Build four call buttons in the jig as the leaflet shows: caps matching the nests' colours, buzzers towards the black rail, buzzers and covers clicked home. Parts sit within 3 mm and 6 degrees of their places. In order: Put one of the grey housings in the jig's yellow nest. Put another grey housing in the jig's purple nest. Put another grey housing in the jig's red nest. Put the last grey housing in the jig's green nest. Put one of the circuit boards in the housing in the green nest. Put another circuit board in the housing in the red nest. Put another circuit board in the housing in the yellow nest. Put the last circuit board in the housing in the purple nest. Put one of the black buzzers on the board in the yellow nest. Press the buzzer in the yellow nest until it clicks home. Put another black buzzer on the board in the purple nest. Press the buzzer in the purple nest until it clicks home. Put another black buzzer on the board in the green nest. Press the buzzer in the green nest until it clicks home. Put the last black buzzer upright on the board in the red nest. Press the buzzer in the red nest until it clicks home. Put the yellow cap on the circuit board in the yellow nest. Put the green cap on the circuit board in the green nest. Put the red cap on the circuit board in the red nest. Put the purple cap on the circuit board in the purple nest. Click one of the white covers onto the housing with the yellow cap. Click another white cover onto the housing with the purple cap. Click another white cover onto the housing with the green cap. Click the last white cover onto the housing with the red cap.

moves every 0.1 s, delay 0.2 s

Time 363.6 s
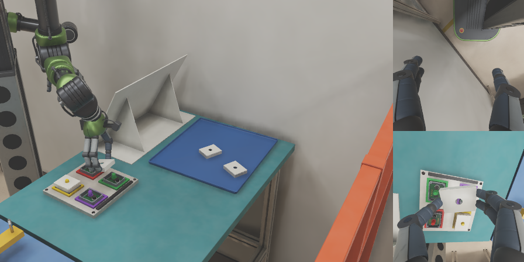C530 R430673512509598480464484408059t500462645i512538647m488538646e384618586 L362683674512599503403512477126t500575645i512426647m488426647e294594657

R490508489510556501500
R490509492504558500500
R491509493500555500500
R494506495499540500500
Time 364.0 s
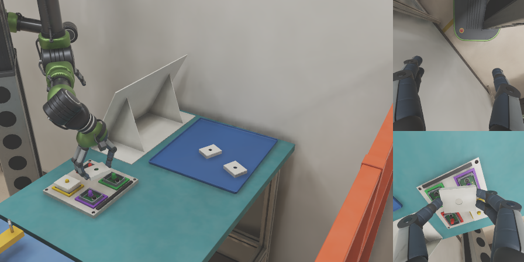C530 R427676508500600499417500444059t500462645i512538647m488538646e388619582 L362683674512599503403512477126t500575645i512426647m488426647e294594657

hold
R499501499
R500501500499502500500
hold
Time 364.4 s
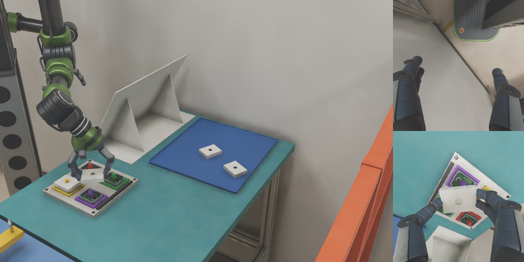C530 R424678506500600501400500491059t500462645i512538647m488538646e388618588 L362683674512599503403512477126t500575645i512426647m488426647e294594657

hold
hold
hold
hold
R500500501
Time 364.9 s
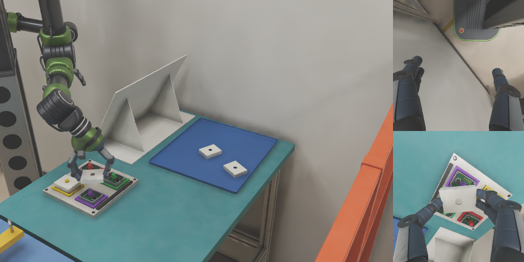C530 R424679506500600500400500493059t500462645i512538647m488538646e387617589 L362683674512599503403512477126t500575645i512426647m488426647e294594657

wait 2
R498504498500516500500
R496507496500532500500
R494511494500541500500
R494512495500540500500
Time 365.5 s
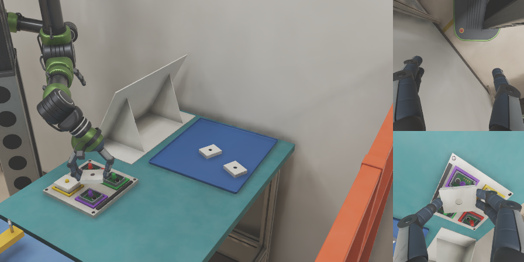C530 R424679506500600500400500501059t500462645i512538647m488538646e387617589 L362683674512599503403512477126t500575645i512426647m488426647e294594657

R495513495499533500500
R496513496499526500500
R497513497499517500500
R498512498499510500500
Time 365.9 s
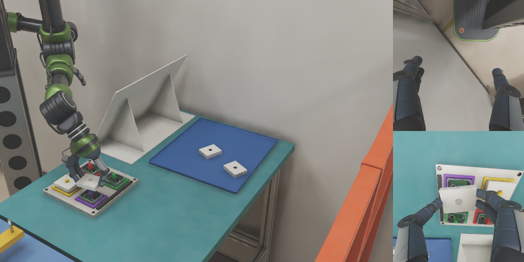C530 R422684504500600500411500546059t500462645i512538647m488538646e386616595 L362683674512599503403512477126t500575645i512426647m488426647e294594657

R499509499500505500500
hold
hold
hold
